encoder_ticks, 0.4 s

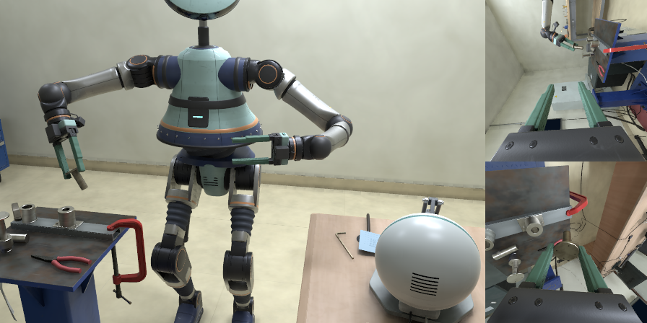R joints 66 58 -58 97 -94 69 -133, 540 -238 939, 38 41 -83, 14 86 49, 48. L joints 15 56 -14 98 144 -56 8, 467 205 1002, 33 -94 0, 2 0 -100, 48. Torso joints 305. Camera 1580 447 1406, -92 -19 -36, -20 98 0
2796,2703,1390,3147,979,2839,538,48,2215,2689,1891,3164,3681,1409,2138,48,305

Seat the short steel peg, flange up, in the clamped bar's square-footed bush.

2823,2683,1332,3126,856,2902,542,38,2215,2689,1891,3164,3681,1408,2137,48,305
